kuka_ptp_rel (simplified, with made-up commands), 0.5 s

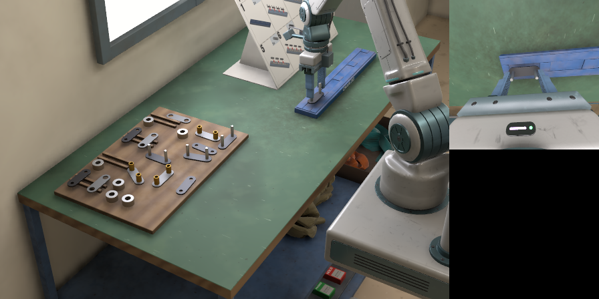R joints 32 35 -8 103 5 47 -41, 447 -304 60, -8 4 -100, -1 -100 -4, 58. Torso joints 495. Base. Camera -254 1257 1058, 44 -69 -58, -85 -53 -2

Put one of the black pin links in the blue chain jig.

PTP_REL {A1 -0.05, A2 1.47, A3 0.15, A4 -1.08, A5 -0.10, A6 0.53, A7 0.10}
GRIP(47.0)
